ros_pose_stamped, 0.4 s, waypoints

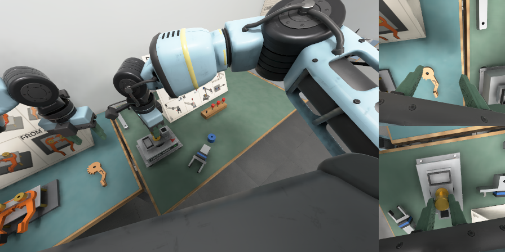R 483 41 113, 0 0 -100, 90 45 0, 25. L 507 257 111, -1 0 -100, 2 -100 0, 70. Base. Head -14 52. Camera 194 -19 483, 60 -15 -79, -24 -97 0
right_pose: {position: {x: 0.4829, y: 0.0411, z: 0.1133}, orientation: {x: -0.526, y: -0.850, z: 0.001, w: 0.001}}
right_gripper: {position: 0.0250}
left_pose: {position: {x: 0.5072, y: 0.2575, z: 0.1106}, orientation: {x: -1.000, y: -0.009, z: 0.003, w: 0.000}}
left_gripper: {position: 0.0697}
base: {forward: 0.0000, left: 0.0000, turn_left: 0.000}
head: {pan: -0.244, tilt: 0.904}

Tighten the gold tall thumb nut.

right_pose: {position: {x: 0.4822, y: 0.0424, z: 0.1132}, orientation: {x: -0.688, y: -0.726, z: 0.002, w: 0.000}}
right_gripper: {position: 0.0000}
left_pose: {position: {x: 0.5069, y: 0.2578, z: 0.1107}, orientation: {x: -1.000, y: -0.009, z: 0.004, w: 0.000}}
base: {forward: 0.0001, left: 0.0000, turn_left: 0.000}
